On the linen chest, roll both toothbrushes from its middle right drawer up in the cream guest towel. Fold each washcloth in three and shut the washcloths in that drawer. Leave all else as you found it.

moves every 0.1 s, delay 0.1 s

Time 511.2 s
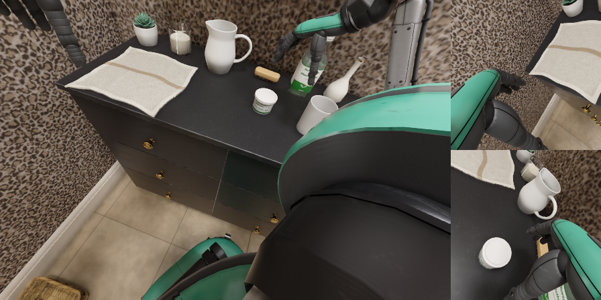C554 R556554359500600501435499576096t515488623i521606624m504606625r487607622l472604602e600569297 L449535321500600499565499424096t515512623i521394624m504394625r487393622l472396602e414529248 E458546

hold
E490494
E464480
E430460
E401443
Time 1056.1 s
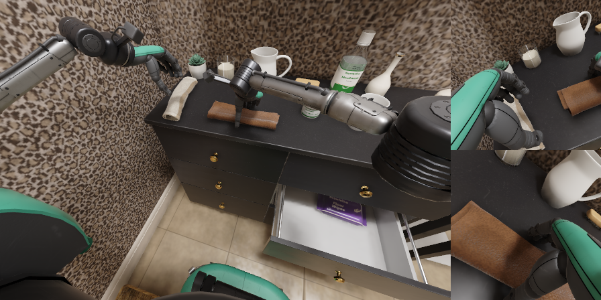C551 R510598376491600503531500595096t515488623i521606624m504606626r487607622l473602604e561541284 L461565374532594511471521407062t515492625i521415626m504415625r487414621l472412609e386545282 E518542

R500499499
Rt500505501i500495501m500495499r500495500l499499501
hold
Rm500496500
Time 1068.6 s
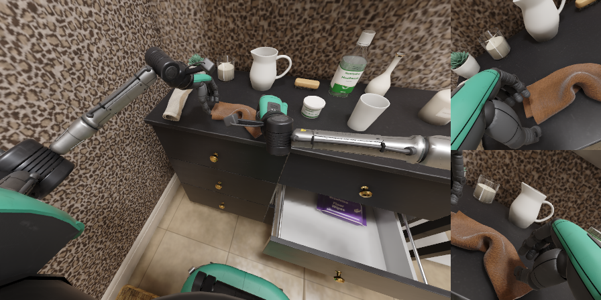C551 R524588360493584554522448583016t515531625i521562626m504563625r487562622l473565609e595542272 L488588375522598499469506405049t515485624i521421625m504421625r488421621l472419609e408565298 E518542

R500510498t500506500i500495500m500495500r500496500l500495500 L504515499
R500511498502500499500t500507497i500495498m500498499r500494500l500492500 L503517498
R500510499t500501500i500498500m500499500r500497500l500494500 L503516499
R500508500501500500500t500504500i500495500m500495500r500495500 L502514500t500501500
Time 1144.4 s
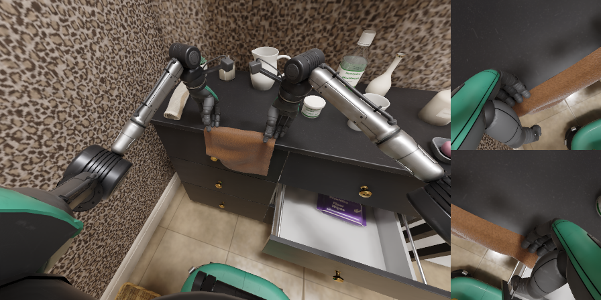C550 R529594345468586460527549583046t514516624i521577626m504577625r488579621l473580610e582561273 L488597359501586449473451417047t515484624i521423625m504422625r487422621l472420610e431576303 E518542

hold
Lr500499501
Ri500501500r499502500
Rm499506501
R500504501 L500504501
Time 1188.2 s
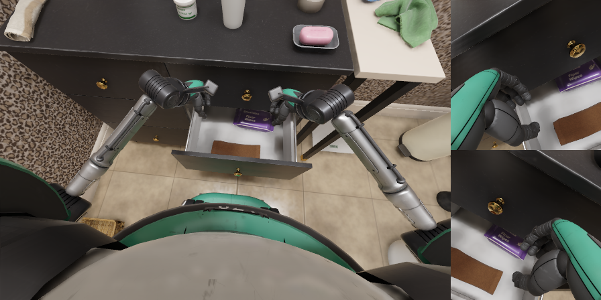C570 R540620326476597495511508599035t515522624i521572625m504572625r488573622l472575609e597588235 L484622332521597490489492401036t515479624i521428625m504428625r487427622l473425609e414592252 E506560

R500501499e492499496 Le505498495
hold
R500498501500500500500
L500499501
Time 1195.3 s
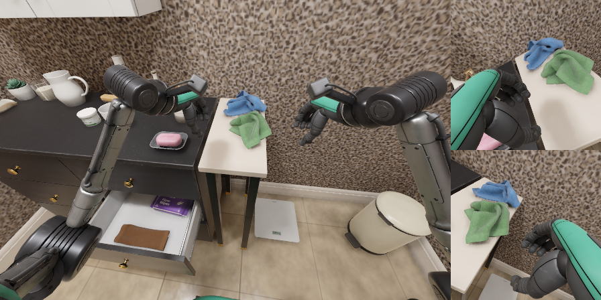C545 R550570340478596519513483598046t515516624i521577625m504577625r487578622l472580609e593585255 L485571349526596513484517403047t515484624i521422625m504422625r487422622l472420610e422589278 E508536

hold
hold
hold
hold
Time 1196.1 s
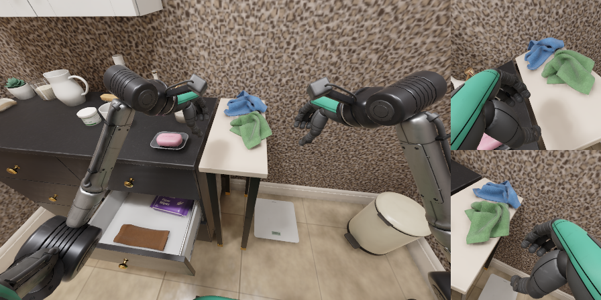C545 R551569340478596519513483598046t515516624i521577625m504577625r487578622l472580609e595585255 L486571349527595513484518403047t515484624i521422625m504422625r487422622l472420610e423589278 E508536

R501506502505498500500 L504503499503502499500
R500508503507497500500 L505504499504502499500
R500510503509497499500 L506505499504502499500
R500511503510496499500 L507506498504502499500
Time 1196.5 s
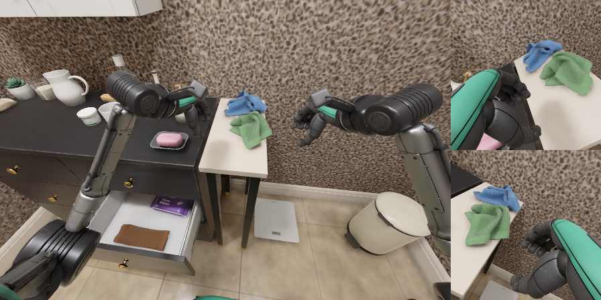C545 R551572341478594525510476597046t515516624i521577625m504577625r487578622l472580609e596587251 L487572349528595516482521404047t515484624i521422625m504422625r487422622l472420610e423590276 E508536

R500512503511496500500 L507506499504503499500
R501511504511496500500t500501500r500499500l500499500 L507506499505503499500t500499500l500501500
R501511504511496500500 L507506499505503499500i500501500m500501500
R500512504511496500500 L507506499505503499500
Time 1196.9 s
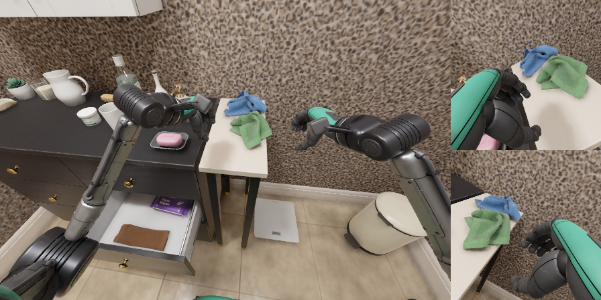C545 R551576343477590538505462592046t515516624i521577625m504577625r487578622l472580609e597591242 L490575349530593520479527406047t515484624i521422625m504422625r487422622l472420610e422592273 E508536

R500513504510496500500 L507506499505503499500
R501512504510496499500t500501500i500499500 L508507499504503499500
R501512504511496499500t500501500 L508507499504502499500
R500512504511496500500t500500501 L508506499505502498500
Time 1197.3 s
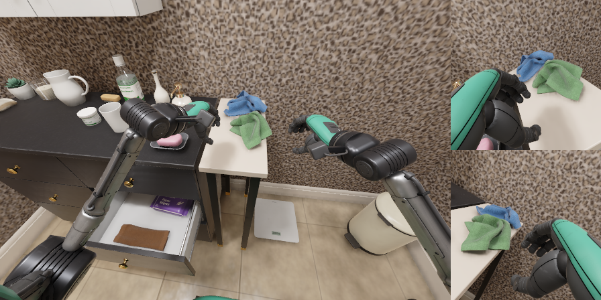C545 R551581345476584549499449586045t515517624i521577625m504577625r488577622l472579609e598593233 L493577348532591525476533409045t515483624i521423625m504423625r487422622l472421610e421594269 E508536

R501512504511496500500t500499500 L507506499505503498500
R501511504511496500500t500500499m500499500 L507506499505503499500r500501500
R501512504511496500500t500500499 L507507499504503499500
R501513504510496500500 L507506499504503499500
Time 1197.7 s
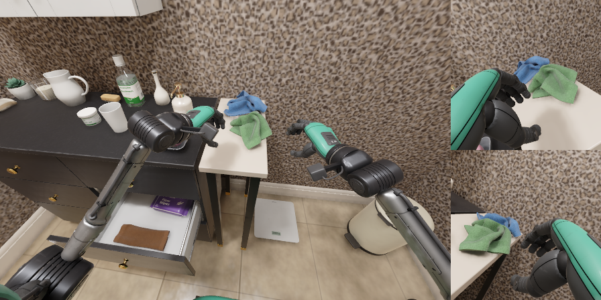C545 R552585348473575561494436576045t515517624i521576625m504577625r488577622l472579609e598594227 L496580348535589530473540412045t515483624i521423625m504423625r487422622l472421610e421596266 E508536

R501511504509497500500 L506506499504502499500
R500509503508497500500t500500501 L506505499504502499500
R500507503506498500500 L505504499503502499500
R501505502504498500500 L503503500
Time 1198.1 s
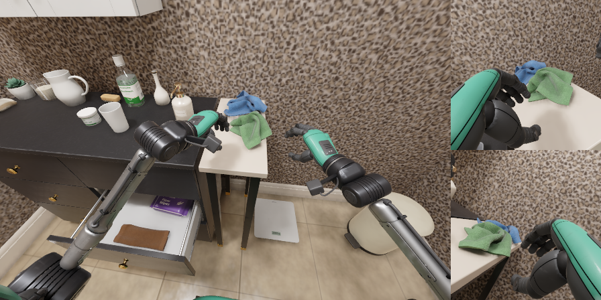C545 R552590350470566569490426567044t515517624i521576625m504576625r488577622l472579609e599593224 L499582348538586533471545416045t515483624i521423625m504423625r487423622l472421610e421597263 E508536

R501503501503499500500 L501501500501500500500
R501501500
hold
hold
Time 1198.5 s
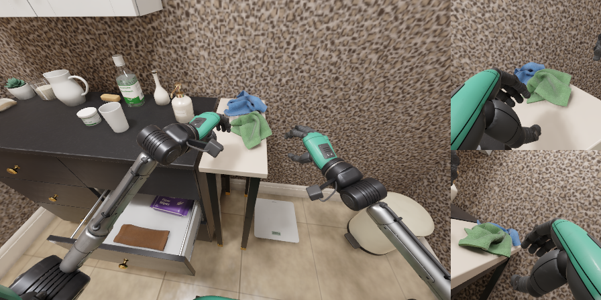C545 R552591351469563571489423563044t515517625i521576625m504576625r488577622l472579609e600593223 L500583348538586535470547417045t515483624i521423625m504423625r487423622l472421610e421597262 E508536

R500501502500499500500r500499500l500499500 L503500501499500500500l500501500
R500503505500497500500t500501500 L507500502498499501500t500495500i500502500m500501500r500501500l500502500
R501504509501494500500 L511500504497497502500t500498500m500502500l500501500
R503506512501493501500t500502500 L514501505496496502500t500496500m500501500r500502500l500502500
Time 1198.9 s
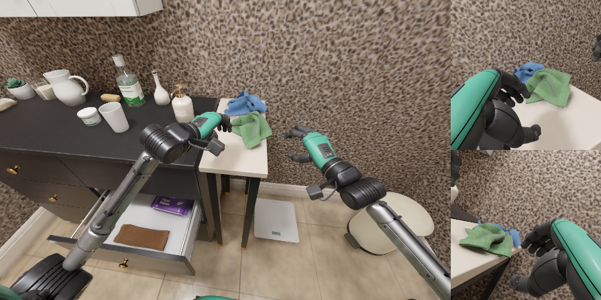C545 R552591352468563571487423563044t515517625i521576625m504576625r488577622l472579609e602592225 L501583348537586534470546416044t515482624i521424625m504423625r487423622l472421610e422597263 E508536

R505507514502492501500t500501500i500499500m500499500 L517502506495495503500t500501500i500501500m500502500l500501500
R504508515502491501500m501500500r500499500l500499500 L519504506494495504500t500497500i500501500m500501500r500502500l500502500
R504507516502490501500m500499500 L519504506494495504500t499500500i500501500m500502500
R504507516502490501500t500501500 L518505506494494504500t500496500i500501500m500501500r500502500l500502500
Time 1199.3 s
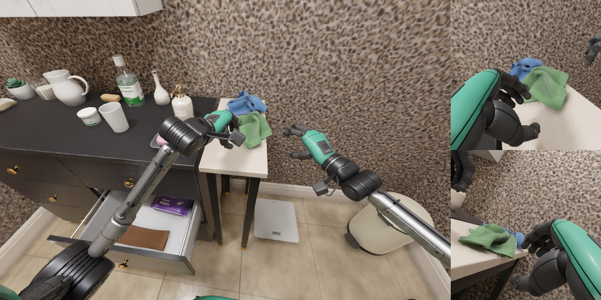C545 R552594357459561568481421559042t515518625i521576625m504576625r488576622l472578609e612580234 L508584351531590530474538411040t515480624i521425625m504426625r487425622l472423609e431597269 E508536

R504506516502490501500i500499500m500499500 L516506506495494503500t500499500i500501500m500502500
R502506515502490501500r500499500l500499500 L515506506495495503500t501497500i500501500m500501500l500502500e515492516
R500505514502490500500m500499500 L514507506494495504500t501493499i500504500m500502500e508488520
R497504514502490500500t500501500m500501500 L513508507494494504500t500501500i500500501m500499500r500501500e506485521
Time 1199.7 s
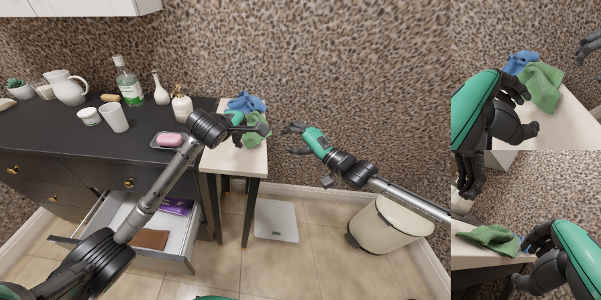C545 R552597364448558563474419552041t515519625i521575625m504575625r488575622l472578609e616567247 L515587353525594524479530407036t515477624i521427625m504427625r487427622l472425609e440595275 E508536

R497503514502490501500i500499500m500499500 L513508506494494503500t500497500i500502500m500502500l500501500e506485520
R496503514501491501500t500502499m500500501l500499500 L511508506495495503500t499503500e506486518
R494503513501494500500t500500499m500499500 L510510506497497502500e505491511
R492501513501497499500m500499500r500499500 L508511505498499501500e502494507
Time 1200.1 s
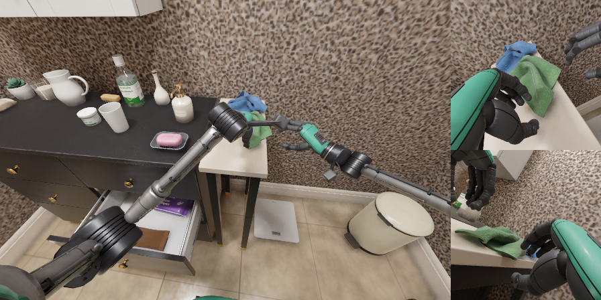C545 R550598369439555557467417546039t515520625i521574625m504575625r488575622l472577609e612563258 L520591355518597518486521403031t515475624i521429625m504429625r487428622l472426609e443589283 E508536

R490501513500498499500 L507513505e500497503
R489502513500498499500 L506514505e501500501
R489501512t500504500i500498500m500499500 L506515504
R490501509500499500500t500501501i500499500 L505514503e497499501
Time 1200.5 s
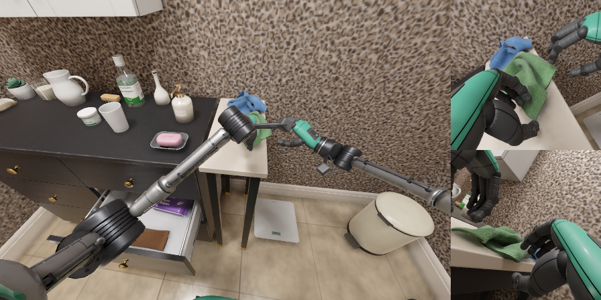C545 R546599375437556555465417544039t515520624i521574625m504574625r488574622l472576609e606563265 L523596358516597516487519403033t515477624i521429625m504430625r487428622l472427609e444588285 E508536

R492499507500499500500t500503500i500498500m500499500 L503510503e495496503
R494499505t500499500i500501500 L501506502e494495504
R497500502 L501504500
Ri500501500 L500501500
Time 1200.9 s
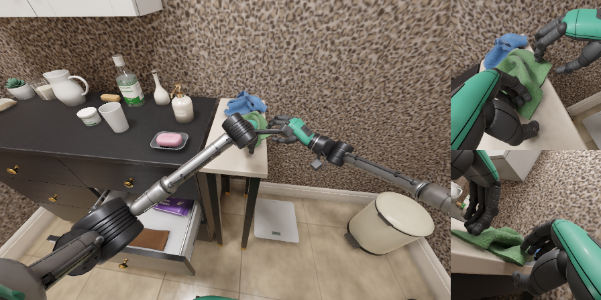C545 R543599378437556554464417543035t515522624i521572625m504573625r488574622l472576609e603563268 L524601359516597516487519403033t515477624i521429625m504430625r487428622l472427609e443587286 E508536

Rm500501500
R500500500 Lt501501501
R500500500500499500500
hold
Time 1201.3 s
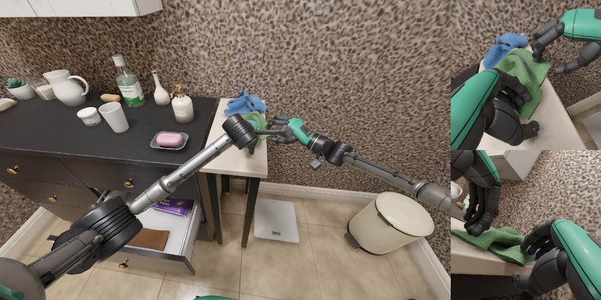C545 R542600378437556554464417543037t515521624i521573625m504573625r488574622l472576609e602564269 L524601359516597516487519403033t515477624i521429625m504430625r487428622l472427609e442586286 E508536

L500500500503500500500t501502500i500499500m500499500l500499500
L500499499508500499500
L499498499510500499500t500503500i500498500m500497500r500498500l500498500
L498498499508500499500t500503500m500498500
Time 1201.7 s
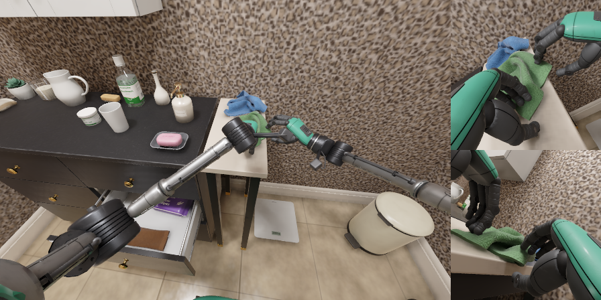C545 R542600378436556553464417543038t515521624i521573625m504574625r488574622l472576609e602563269 L524601359517596523487525404035t515478624i521429625m504429625r487428622l472426610e441587285 E508536

L499499502503500499500t500507500i500495500m500494500r500494500l500495500
L500500506495500500500t500507500i500495500l500495500
L500502508489500502500t500505500i500497500m500497500r500498500l500497500
L501505507485500502500t499503500
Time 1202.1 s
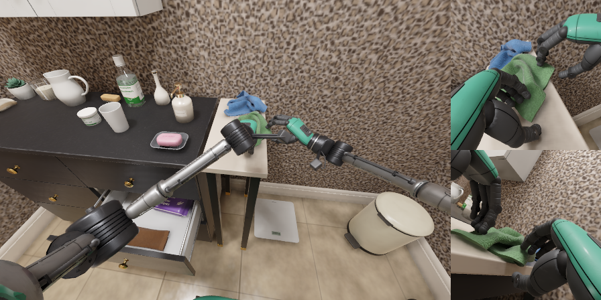C545 R542600378436556553464417543038t515521624i521573625m504574625r488574622l472576609e602563269 L524601361517596522487525404046t516484624i521424625m504423625r487423622l472421610e440588285 E508536

L501505505487500501500t499497500r500505500l500505500
L500504503492500501500t500490499i500504500m500502500r500505500l500506500
L500503503t501482497i500508499m500504499
L500502503t502473494i499513498m500507499
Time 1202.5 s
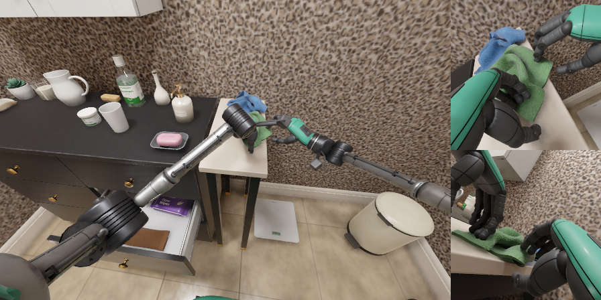C545 R542600378436556553464417543038t515521624i521573625m504574625r488574622l472576609e602563269 L524602362515599507486509401040t516480624i521425625m504424625r487427622l472426610e445584289 E508536

Rt500501500i500498500m500498500r500495500l500495500 L500501502501500500500t501479495i499512498m500507499r500503500l500502500
Rt500507499i500496499r500494500l500494500 L500501502t502480493i499514497m500509499r500505500l500504500
Rt500501500i500498500m500498500r500498500l500498500 L501501502501500500500t501486495i500512497m500508498r500507500l500506500
R500499500t500503500i500496500m500495500r500496500l500496500 L501500502502500500500t501492498i500509498m500507499r500506500l500507500
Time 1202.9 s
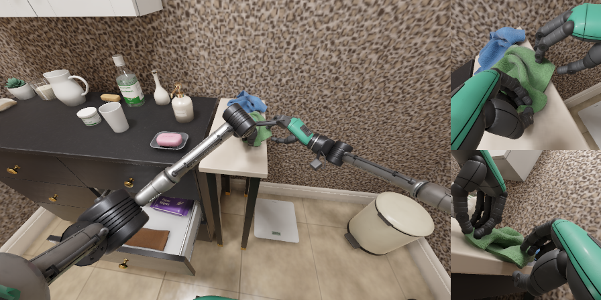C545 R542600378436556553464417543032t515524624i521570625m504572625r488569622l472571609e602563269 L524602363515598508487510401002t517453617i520439623m504434624r487431622l472429610e446584289 E508536

Rt500507501i500491501m500490500r500495500l500495500 L501500502t500495498i500507498m500505499r500505500l501506500
R500499500t500504500i500498500m500499500r500496500l500496500 L500500502502500499500t500496499i500506499m500504500r500505500l501505500
Rt501517496i499492498m500496499r500496500l500495500 L500500502t500493497i500507498m500505499r500505500l500504500
R500499500t502527490i499486495m500492497r500494500l500494500 L500500503502500500500t500493498
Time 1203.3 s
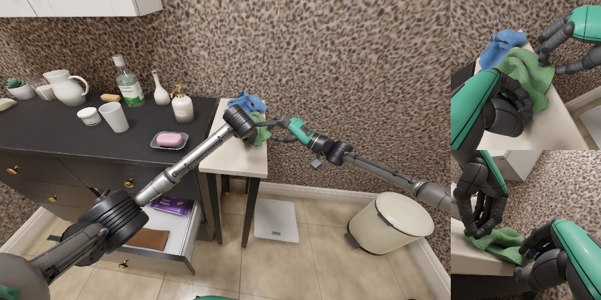C545 R542599378436556553464417543022t515529624i521565625m504566625r488565622l472567609e602563269 L524602364516598511487513402000t517452618i521443623m504438623r487438622l473437610e446584289 E508536

Rt503528489i499484495m500489497 L500500503503500500500t501489496i500508498m500506499r500503500l500503500
L500500502503500500500t501488495i500509497
Ri500489496m501492497r500498500l500498500 L500500501504500499500t501488494i499510497m501506499r500502500l500503500
Rt500517492i500488496m501492497r500498500l500498500 L500500502505500499500t501487493i499512496m501507498r500503500l500503500
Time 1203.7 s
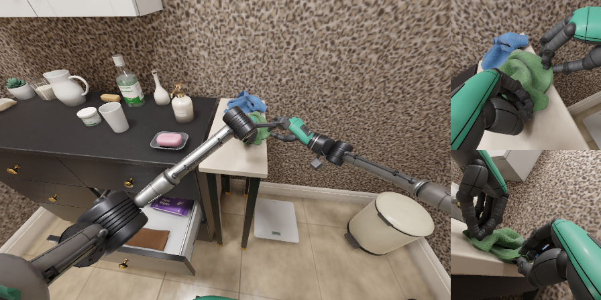C545 R542599378436556553464417543002t518543620i521559624m503563625r488559622l472562609e602563269 L525602365516598514487517402000t517451619i521443624m504441624r487442622l472440610e445584289 E508536

Ri499487496m501491497r500498500l500498500 L500501501504500500500
Rt500517492r500498500l500498500 L500500501502500500500i499513495m500506498r500502500l500502500
Rt500518492i499486496m501491497r500498500l500498500 Lt501487494r500502500
Rt500519491i499486495r500498500l500498500 Lt501488495i499512496
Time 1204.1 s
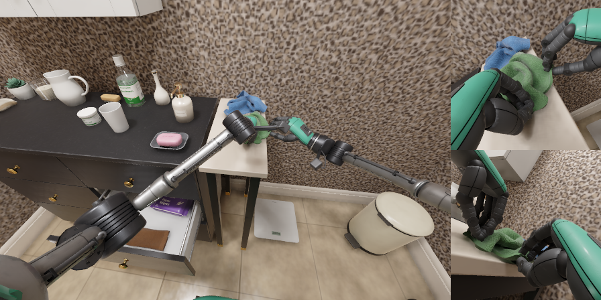C545 R542599378436556553464417543002t518544621i521559624m503561625r488557622l472559609e602563269 L525602366517597519487521403000t517451619i521444624m504443624r487445622l472443610e444585288 E508536

Ri499485494m501490496r500498500l500498500 Lt502486494i500513495m500506498l500501500
Rt500519491i499483494r500498500l500498500 Lt502485492i500514494r500501500
Rm501494498l500498500 Lt502484492i499515494m501507497r500502500l500502500
Rt500520491 Lm501507497
Rt500520490i498482493r500499500l500499500
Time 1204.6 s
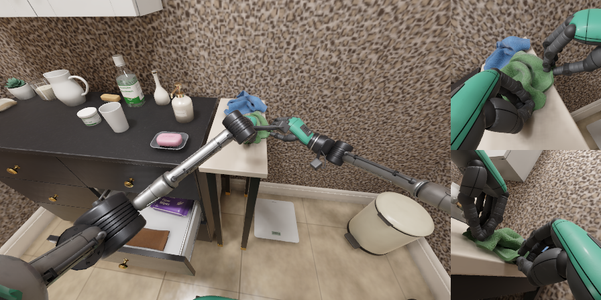C545 R542599378436556553464417543000t519544621i522560626m504556624r488554622l472556609e602563269 L525602366517597519487521403000t517449619i522444625m504443624r487447622l472445610e444585288 E508536

Rt500521490m501493497r500498500l500499500 Li498515494
Ri498481493l500498500 Lm500508497
Ll500501500
Rm500493497r500499500 Lr500501500
Rt500521489i500480492 Lt502484492i498516494
R500499500
R500495499499501499500 L498497499t502483491i499516493
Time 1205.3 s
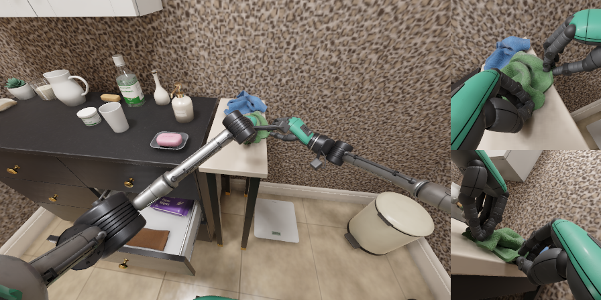C545 R542599378436556553464417543000t519545622i522560626m504555625r488552622l472554609e602563269 L525602366517597519487521403000t516450620i521444625m503444625r487448622l472446610e444585288 E508536

R500491498498503499500t500522489 L496493498500501499500i499517493m501508497r500502499l500501500
R500488498496504499500 L495490498e492497503
R501487497495504499500 L494487498500501499500
R501485496495504498500r500499500 L493486498499501498500t503482491
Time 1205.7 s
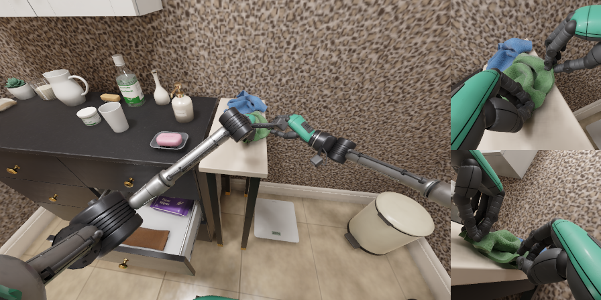C545 R542595378439559553464420548000t519545622i523560626m504555625r488552622l472554609e605561267 L523599365518597519486522403000t516450620i521444626m503445625r487450621l472447610e442585288 E508536

R501485495495504498500 L493486498499502498500
R501484494494504498500l500499500 L493485498499502498500m501508496l500501500
R501484494494505498500 L492485499500502498500t503482490
R501484494494505498500 L491486499i499518492
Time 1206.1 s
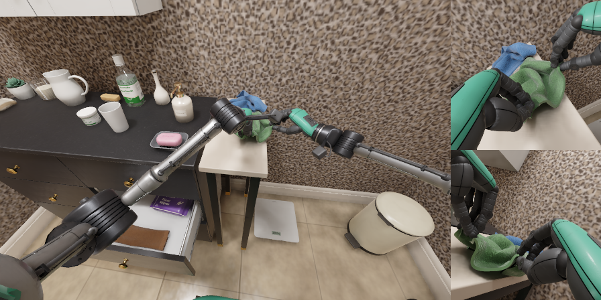C545 R543589375444565552465425556000t518545622i523560626m504555625r488551622l472553609e610556264 L520593364521596517484521403000t516449621i521444626m503445625r487450621l472448610e439584289 E508536

R501486493493505498500 L491487499499502498500
R501486494493505498500 L491487499499502498500
R501487494493505498500 L491488500499502498500
R501489493494505498500 L493490500
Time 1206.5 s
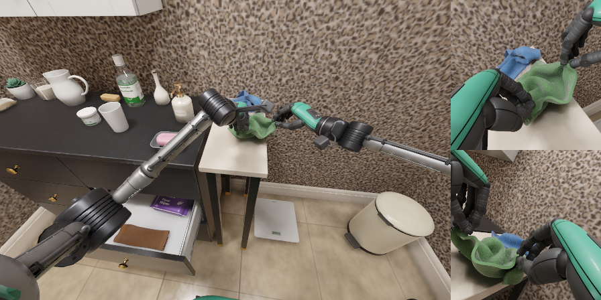C545 R544584373450571549468432565000t518545622i523560626m504555625r488551622l472553609e615549261 L517587364524596516482521404000t516449620i522444626m503445625r487450621l472448610e436583289 E508536

R501490493495505498500 L493491500500501498500
R501492494495504498500 L494493500500501498500
R501493495495504498500 L494494500500502499500
R500494495495503498500 L495495500500502499500
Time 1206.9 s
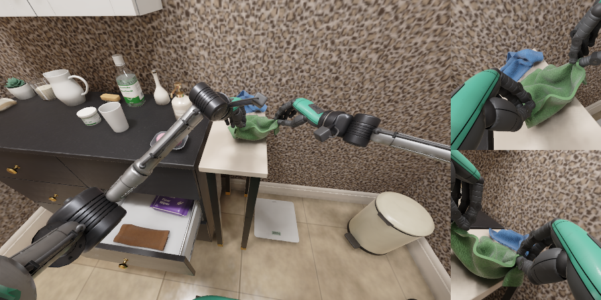C545 R544580370455576547470438572000t518545622i523560626m504555625r488551622l472553609e617543260 L514584364527595516481521404000t516449620i523444626m503445625r487450621l472448610e434582289 E508536

R500496495496502499500 L495495501
L497498500499500499500
L499499500
L500500500500500500500
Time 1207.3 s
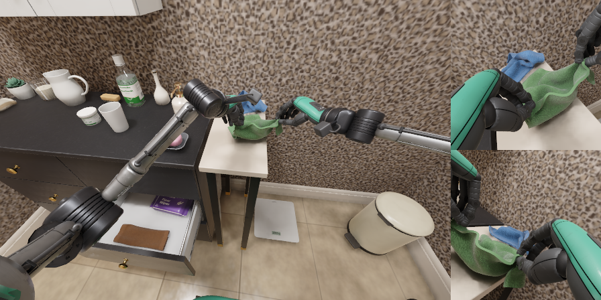C545 R545579368457579545472441576000t518545622i523560626m504555625r488551622l472553609e618538259 L513583364528595515480521404000t516449620i523444626m503445625r487450621l472448610e432582289 E508536

hold
hold
R499499499500501500500
R499497500 L499497500
R500493500498502500500 L499493500
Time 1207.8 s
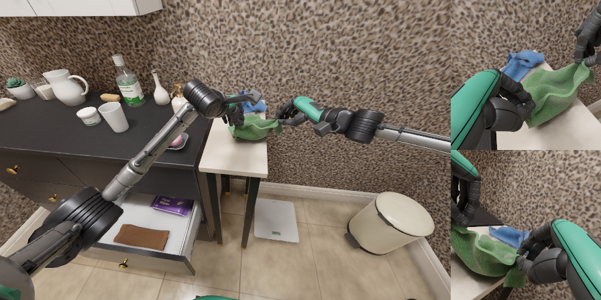C545 R544579368458579545472441576000t518545622i523560626m504555625r488551622l472553609e618538259 L513583364528595515480521404000t516449620i523444626m503445625r487450621l472448610e432582289 E508536

R499488500497502500500 L498488501
R498484500497503500500 L497485501499499499500
R498484499496504500500 L496484501
R498483499496504500500 L496484500
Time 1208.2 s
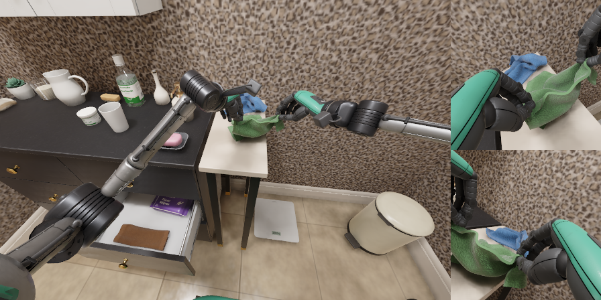C545 R544574368459580543475444579000t518545622i523559626m504555625r488551622l472553609e618533260 L511578365529595514481520404000t516449620i523445626m503445625r487450621l472448610e433580290 E508536

R499481499496504500500 L496482500499500499500
R498480498495504500500 L495480500
R497479497494505500500 L495479499
R497478496494505500500 L495479499499499499500
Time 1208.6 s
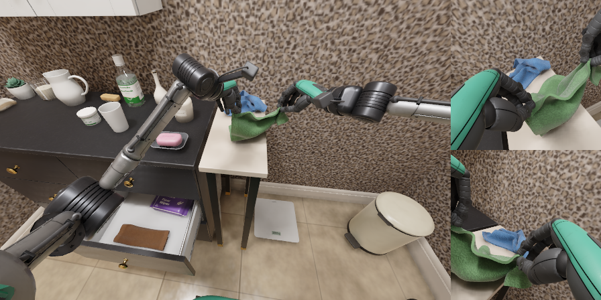C545 R543567367461583540480450584000t518545622i523559626m504555625r488551622l472553609e617525260 L510570365529595513481519404000t516449620i523445626m503445625r487450621l472448610e433578293 E508536

R497477495495505500500 L495478498
R497477495495505501500 L494478497499499499500
R497477494494506501500 L494478496e498488507
R496477493493506500500 L494478496499499499500
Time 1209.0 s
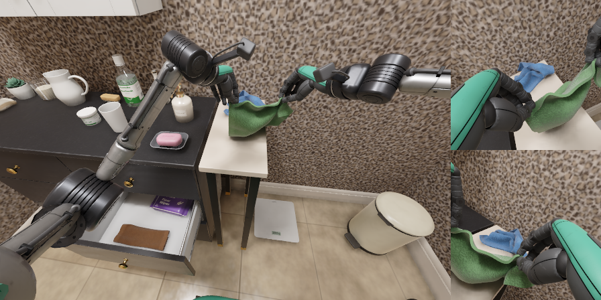C545 R542558365463586536487457589000t518545622i523559626m504556625r488551622l472553609e615517259 L507562364531594512483518403000t516449620i523445626m503445625r487450621l472448610e434574295 E508536

R496477492493505500500 L493478496499499499500
R496478491494505500500 L493479494498499499500
R496478490494505500500 L494479494
R496479490494506500500 L494479493499500499500
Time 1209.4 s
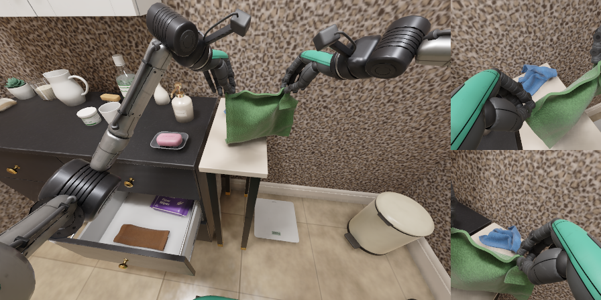C545 R541550361466589531494465594000t518545622i523559626m504556625r488551622l472553609e614510258 L505553362531594511484517403000t516449620i523445626m503445625r487450621l472448610e433570298 E508536

R496480489494506501500 L494480492499500499500
R495481489494505501500 L493481492499499499500
R496482489494505500500 L494482492
R497483489494505500500 L494484492499499500500
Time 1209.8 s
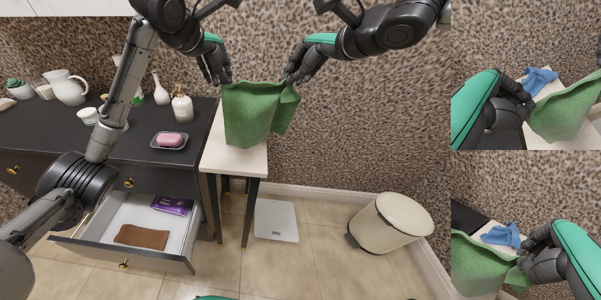C545 R539542356468591526502474596000t517545622i523559626m504556625r488551622l472553609e613506257 L502545359533594510485516402000t516449620i523445626m503445625r487450621l472448610e433566300 E508536

R496484489495504500500 L495485492
R496485489495504500500 L495485491499500499500
R497487489495504500500 L495486492499500499500
R497488489496503500500 L495488492
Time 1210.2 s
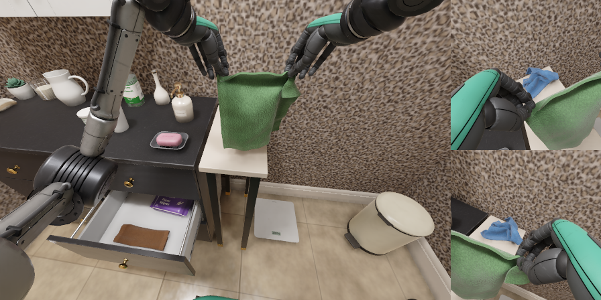C545 R538536352469593521509481598000t517545622i523559626m504556625r488551622l472553609e611502256 L500538355533594510486515402000t516449620i523445626m503445625r487450621l472448610e433564301 E508536

R497490490496503500500 L496490493499500499500
R498491491497503500500 L496491493
R499493494498502500500 L497493495
R499496497
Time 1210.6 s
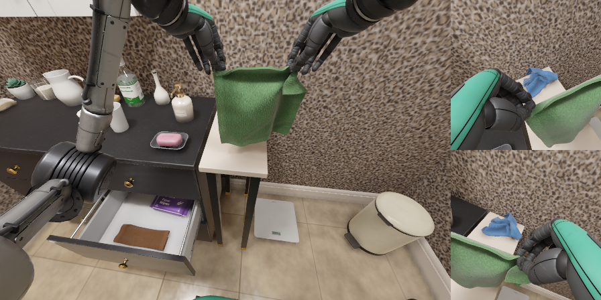C545 R537532347470594518513485598000t517545622i523559626m504556625r488551622l472553609e611500255 L498534353534593509486514402000t516449620i523445626m503445625r487450621l472448610e433562302 E508536

hold
hold
hold
hold
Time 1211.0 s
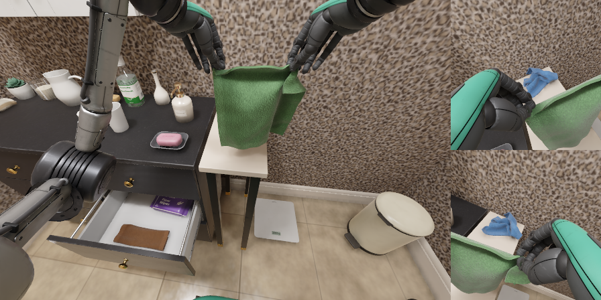C545 R537531347470594517513486598000t517545622i523559626m504556625r488551622l472553609e610499255 L498534352534594509486514402000t516449620i523445625m503445625r487450621l472448610e433561302 E508536

L499499499500499500500
hold
hold
L500500500
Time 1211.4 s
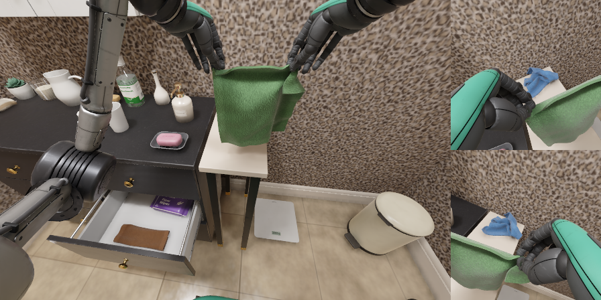C545 R537531347470594517513486598000t517545622i523559626m504556625r488551622l472553609e610499255 L498534352534594509487514402000t516449620i523445625m503445625r487450621l472448610e433561302 E508536

hold
hold
hold
hold
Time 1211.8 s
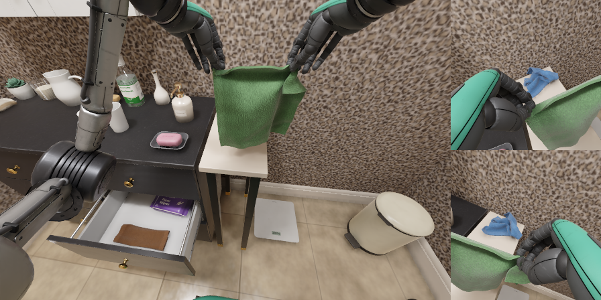C545 R537531347470594517513486598000t517545622i523559626m504556625r488551622l472553609e610499255 L498534352534594509487514402000t516449620i523445625m503445625r487450621l472448610e433561302 E508536

hold
hold
hold
hold
